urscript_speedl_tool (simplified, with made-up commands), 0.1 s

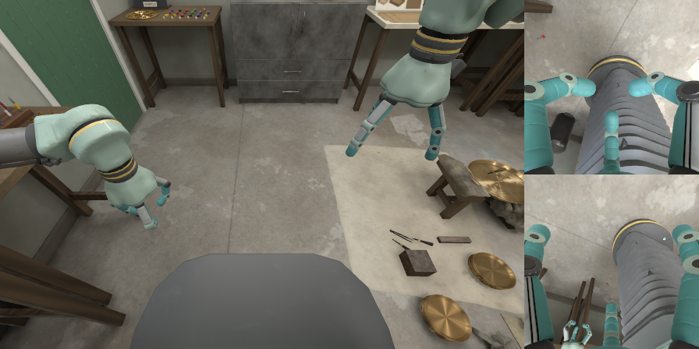R 241 269 331, 0 100 0, -8 0 -100, 142, tips 0 -82 147, 71 40 147, -71 41 147. L -266 453 270, 0 100 -1, 50 1 87, 42, tips 0 29 133, 25 -14 133, -25 -15 132. Base. Head 0 49. Camera 1288, 0 75 66, 100 0 0

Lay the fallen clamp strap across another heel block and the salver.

right: speedl(in_tool([0.000, 0.000, 0.000, 0.00, 0.00, 0.00]), a=5)
right: rq_move(0)
right: set_thumb([0.000, 0.000, 0.000])
right: set_index([0.000, 0.000, 0.000])
right: set_middle([0.000, 0.000, 0.000])
left: speedl(in_tool([0.056, -0.104, 0.196, 0.01, -0.01, -0.44]), a=5)
left: rq_move(180)
left: set_thumb([0.000, 0.000, 0.000])
left: set_index([0.000, 0.000, 0.000])
left: set_middle([0.000, 0.000, 0.000])
set_base([0.000, 0.000, 0.00])
set_head([0.00, 0.00])
